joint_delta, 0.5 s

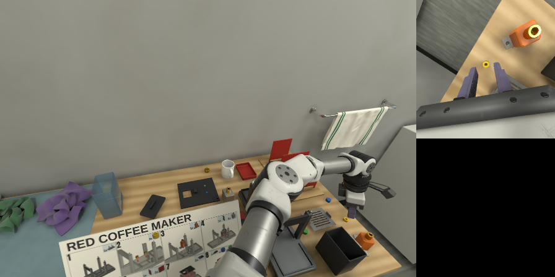R joints 37 90 106 48 67 69 -127, 537 -638 64, -17 -19 -97, -73 68 -1, 32. Torso joints 670. Base. Camera 256 -20 680, 80 -19 -57, -23 -97 0

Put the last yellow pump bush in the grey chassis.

R520458509457509476525500
